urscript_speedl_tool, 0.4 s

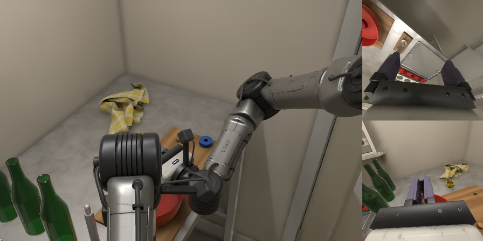R -78 576 633, -73 -8 68, 68 0 73, 10. L -64 500 338, 0 100 0, 3 0 -100, 94. Camera 769, 0 61 79, 100 0 0

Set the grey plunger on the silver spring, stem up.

speedl(in_tool([-0.027, -0.018, -0.013, 0.01, 0.02, 0.00]), a=5) # right
rq_move(255) # right
speedl(in_tool([0.000, 0.000, 0.000, 0.00, 0.00, 0.00]), a=5) # left
rq_move(0) # left
